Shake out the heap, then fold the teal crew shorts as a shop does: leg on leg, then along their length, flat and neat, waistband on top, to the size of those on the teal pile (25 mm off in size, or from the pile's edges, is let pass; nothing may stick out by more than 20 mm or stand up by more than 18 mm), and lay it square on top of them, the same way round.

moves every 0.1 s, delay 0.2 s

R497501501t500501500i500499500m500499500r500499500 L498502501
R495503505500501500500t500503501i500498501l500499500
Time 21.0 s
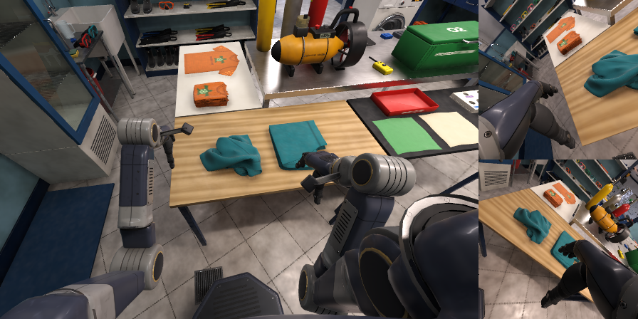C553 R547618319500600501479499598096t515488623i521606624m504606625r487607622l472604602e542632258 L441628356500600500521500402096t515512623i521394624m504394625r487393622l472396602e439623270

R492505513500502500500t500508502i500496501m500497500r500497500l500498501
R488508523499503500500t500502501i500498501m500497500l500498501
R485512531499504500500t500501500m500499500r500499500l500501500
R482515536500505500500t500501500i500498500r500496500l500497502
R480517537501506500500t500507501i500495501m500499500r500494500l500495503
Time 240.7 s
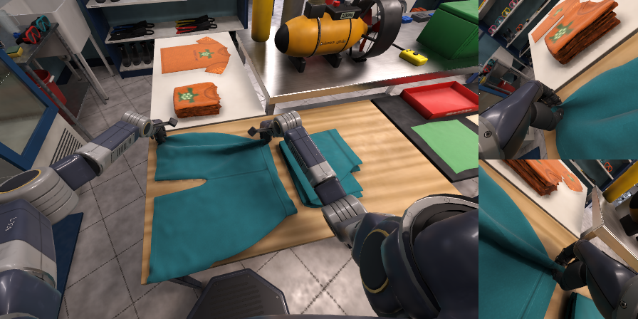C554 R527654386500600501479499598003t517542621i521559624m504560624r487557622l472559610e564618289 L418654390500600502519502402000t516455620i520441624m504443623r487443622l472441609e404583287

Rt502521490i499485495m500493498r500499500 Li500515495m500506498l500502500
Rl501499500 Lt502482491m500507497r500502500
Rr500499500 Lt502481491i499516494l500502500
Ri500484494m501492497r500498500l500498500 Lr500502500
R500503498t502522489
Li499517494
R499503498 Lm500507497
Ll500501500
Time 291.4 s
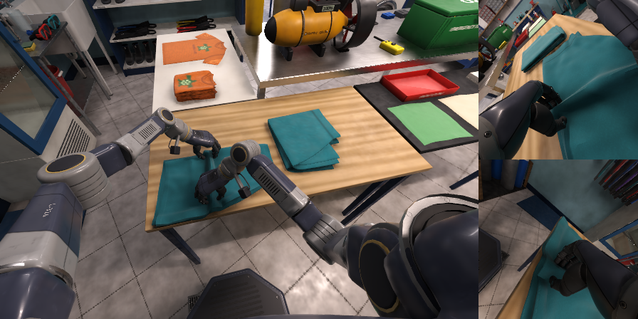C553 R475655325497600500403497477029t515527623i521570625m504571625r487572622l472574609e551626285 L467655372503600501403504477029t515473623i521430625m504428625r488428622l473426609e417582301

Rt501515497i500492499m500495499 Lt502486497i500508499m500505499
Rt502521493i500489497m500493498r500498500l500498500 L497508502t502479493i500512497m500507498l500501500
R499505501i500490497m500494498r500498500l500498500 L497508502t502482494i500512497m500507499r500502500l500502500
R499505501t502518492i500488496m500492498r500497500l500497500 Lt502482493i499513497m500507499r500503500l500503500
R499505501t501513495 Li499512497m500506499r500503500l500503500
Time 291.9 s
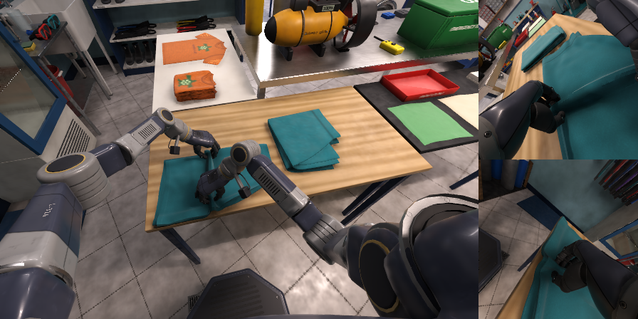C553 R475655325497600499403497477014t516538621i521565624m504568624r487566622l472568609e551626285 L467655372503600501403503477014t516462621i521434624m504432624r488434622l473432609e417582301

R499506501t501511496r500497500l500498500 L497508501500500501500t501488495m500506499r500503500l500503500
Rt501509497i500490498l500498500 Lt501490496r500504500l500503500
Rt501507497i500491498r500497499l500498500 Lt500492498i500509498l500503500
Rt500505499m500496500l500498500 L497509502t500495499i500508499m500504500
R499507501t501512495i500488497m500494499 Lt501489496i500511497m500505499r500502499l500502500
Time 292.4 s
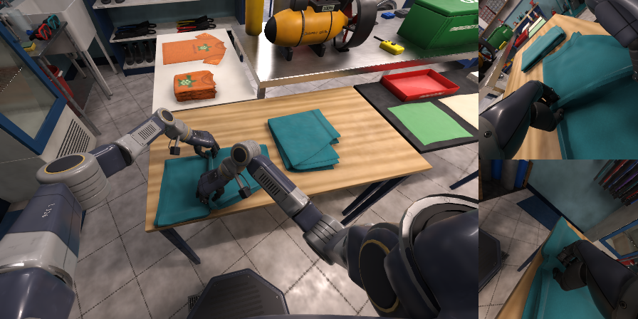C553 R475655325497600499403497477004t517545620i521563624m504564623r487563622l472564609e551626284 L467655372503600501403504477005t517456620i521437624m504436624r488438622l473436609e417582301

Rr500498500l500499500 Lt501488495i500512497m500506499r500503499l500502500
R499506501t501515493i499486496m501493498r500497500l500498500 Lt502483492i499514495m501507497
Rt501516492 Lt502482492i499515495m501508498
Rt502517492i499486495 Lt502482491r500502500l500501500
Rm500494498r500498500l500499500 L496509502
Rt502517492i500485495m500493498r500497500 Lt502481491i500516495m500508497r500502500l500501500
hold
R499506501l501499500 Lr500503500l500501500
Rt502518492 Lt501480491i499517494m500508497l500501500
L496509501
Rl500499500 Ll500501500
Ri500484494m500493497r501497499 Lt501480490i498517494m501509497r500502499
